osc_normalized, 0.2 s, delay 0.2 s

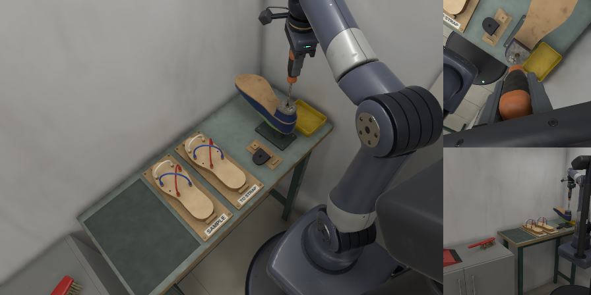R 387 -179 329, 1 1 -100, 78 -63 0, 29. Base. Camera 56 363 884, 43 -35 -83, -70 -71 -7

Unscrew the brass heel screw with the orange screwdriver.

[0.003, -0.012, 0.000, 0.011, -0.003, 0.097, 1.00, 0.000, 0.000, 0.000]
